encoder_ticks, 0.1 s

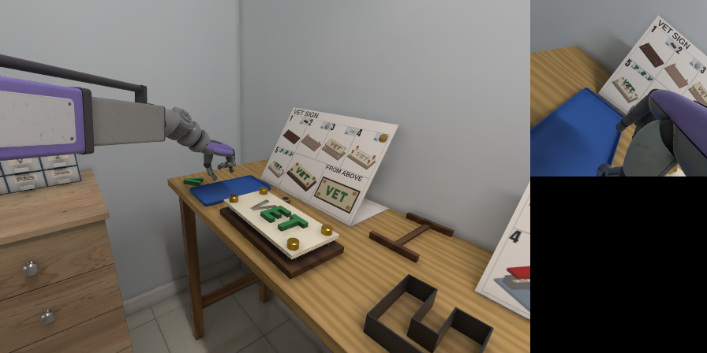R joints -37 80 175 -37 -42 58, 716 414 88, 20 7 -98, 98 -1 20, 26, tips 15 16 122, 16 79 123, 7 36 87, -8 31 78, -18 32 70. Torso joints 701. Base. Camera 306 -305 391, 59 73 -36, 78 -62 2
1630,2953,175,1623,1565,2710,26,15,16,122,16,79,123,7,36,87,-8,31,78,-18,32,70,701,0,0,2048

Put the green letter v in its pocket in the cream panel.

1620,2957,195,1762,1613,2474,26,15,17,122,16,79,123,6,36,86,-8,31,78,-18,32,69,701,0,0,2048
